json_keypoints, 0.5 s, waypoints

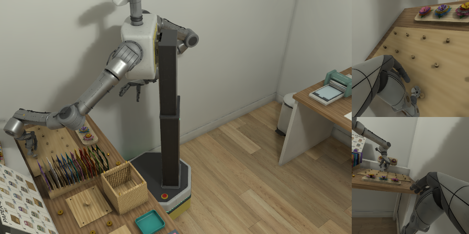R 163 -140 58, 32 54 -78, 87 16 47, 104, tips 9 -10 133, 25 112 135, 6 113 135, -11 113 131. L 627 380 34, -8 25 -97, -8 96 25, 21, tips 15 -25 122, 17 -77 124, 7 -47 80, -11 -43 71. Base. Camera -226 1709 1349, 3 -79 -62, -100 -4 0
{"right": {"points": [124.0, -204.1, 152.0, 108.7, -149.5, 29.5, 216.5, -130.2, 87.1], "thumb": [8.8, -10.0, 133.1], "index": [24.9, 112.3, 134.9], "middle": [6.5, 112.7, 135.3], "ring": [-11.4, 113.2, 131.3]}, "left": {"points": [637.1, 350.1, 150.2, 625.9, 399.6, 39.6, 629.1, 360.1, 29.2], "thumb": [15.4, -24.7, 122.2], "index": [17.0, -76.9, 123.6], "middle": [6.9, -47.0, 80.3], "ring": [-10.6, -43.4, 71.4]}, "base": [0.0, 0.0, 0.000]}

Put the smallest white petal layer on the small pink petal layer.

{"right": {"points": [123.8, -204.5, 151.7, 108.6, -149.7, 29.2, 216.3, -130.5, 87.0], "thumb": [8.8, -9.9, 133.1], "index": [24.9, 112.2, 134.9], "middle": [6.5, 112.7, 135.4], "ring": [-11.4, 113.1, 131.4]}, "left": {"points": [636.3, 353.0, 126.9, 624.6, 403.4, 16.6, 627.7, 363.6, 5.8], "thumb": [15.0, -24.7, 122.1], "index": [16.9, -77.0, 123.6], "middle": [6.9, -47.6, 80.3], "ring": [-10.6, -43.4, 70.9]}}
